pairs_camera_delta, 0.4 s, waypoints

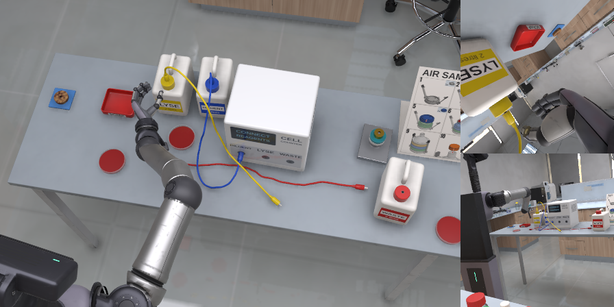R -226 -184 1742, 48 -81 33, -86 -37 35, 30, tips 13 18 104, 17 61 105, 3 61 105, -11 61 102. Base. Camera 2538, -6 -42 -91

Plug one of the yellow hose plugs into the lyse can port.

position x=+22 y=-29 z=+23 rotation rx=-8.4 ry=-8.0 rz=+4.3 thumb thumb_x=+0 thumb_y=+0 thumb_z=+0 index index_x=+0 index_y=+1 index_z=+0 middle middle_x=+0 middle_y=+0 middle_z=+0 ring ring_x=+0 ring_y=+0 ring_z=+0 | base forward=+0 left=+0 turn_left=+0.0
